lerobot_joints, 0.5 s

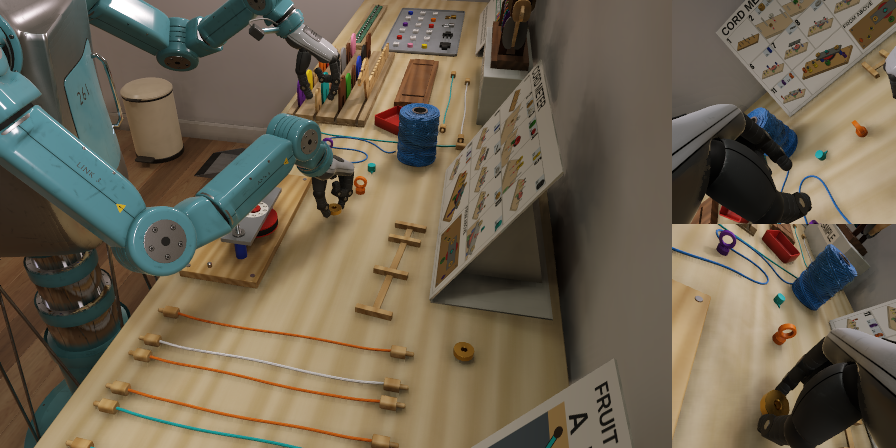R joints 38 10 -42 87 24 -68 7, 527 -29 31, 0 0 -100, 82 58 0, 13, tips 16 27 124, 15 64 125, 6 44 63. L joints 46 30 -30 109 36 -89 22, 536 180 175, 0 0 -100, -95 30 0, 17, tips 15 -25 124, 15 -69 126, 7 -44 74. Torso joints 326. Base. Camera 376 -909 643, 14 79 -59, 98 -18 -1
{"right_j1.pos": 38.0, "right_j2.pos": 10.3, "right_j3.pos": -41.8, "right_j4.pos": 87.4, "right_j5.pos": 24.3, "right_j6.pos": -67.6, "right_j7.pos": 6.8, "right_grip.pos": 13, "right_thumb_x.pos": 15.6, "right_thumb_y.pos": 26.6, "right_thumb_z.pos": 123.8, "right_index_x.pos": 15.0, "right_index_y.pos": 64.3, "right_index_z.pos": 125.5, "right_middle_x.pos": 6.4, "right_middle_y.pos": 44.5, "right_middle_z.pos": 63.2, "left_j1.pos": 45.6, "left_j2.pos": 29.7, "left_j3.pos": -30.3, "left_j4.pos": 108.7, "left_j5.pos": 35.9, "left_j6.pos": -89.1, "left_j7.pos": 21.6, "left_grip.pos": 18, "left_thumb_x.pos": 15.2, "left_thumb_y.pos": -24.5, "left_thumb_z.pos": 124.3, "left_index_x.pos": 15.2, "left_index_y.pos": -68.9, "left_index_z.pos": 125.8, "left_middle_x.pos": 6.5, "left_middle_y.pos": -43.8, "left_middle_z.pos": 73.9, "t1.pos": 325.5, "forward.pos": 0.0, "left.pos": 0.0, "turn_left.pos": 0.0}

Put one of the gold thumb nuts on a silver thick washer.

{"right_j1.pos": 40.4, "right_j2.pos": 12.7, "right_j3.pos": -44.6, "right_j4.pos": 91.5, "right_j5.pos": 26.1, "right_j6.pos": -70.5, "right_j7.pos": 10.9, "right_grip.pos": 0, "right_thumb_x.pos": 16.2, "right_thumb_y.pos": 38.7, "right_thumb_z.pos": 120.5, "right_index_x.pos": 17.4, "right_index_y.pos": 51.7, "right_index_z.pos": 121.3, "right_middle_x.pos": 6.4, "right_middle_y.pos": 44.6, "right_middle_z.pos": 63.2, "left_j1.pos": 45.5, "left_j2.pos": 29.7, "left_j3.pos": -30.4, "left_j4.pos": 108.7, "left_j5.pos": 35.9, "left_j6.pos": -89.0, "left_j7.pos": 21.6, "left_grip.pos": 17, "left_thumb_x.pos": 15.5, "left_thumb_y.pos": -25.1, "left_thumb_z.pos": 124.3, "left_index_x.pos": 15.1, "left_index_y.pos": -68.7, "left_index_z.pos": 125.7, "left_middle_x.pos": 6.5, "left_middle_y.pos": -43.9, "left_middle_z.pos": 74.1, "t1.pos": 326.1, "forward.pos": 0.0, "left.pos": 0.0, "turn_left.pos": 0.0}
